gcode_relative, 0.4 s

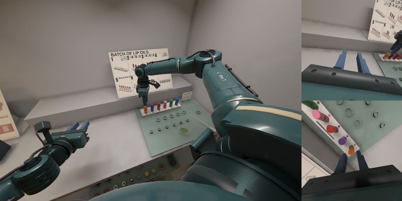R 525 -337 126, -4 -4 -100, -71 71 0, 30. L 499 14 190, 84 -45 -31, -47 -88 0, 32. Base. Head -37 38. Camera 98 -52 536, 63 -48 -61, -61 -79 0

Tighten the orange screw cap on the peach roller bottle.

T1 G91 G1 X11.2 Y30.6 Z-0.1 A-0.1 B0.1 C1.4 S30.1
M100 (base) -3.5 -16.3 -1.4
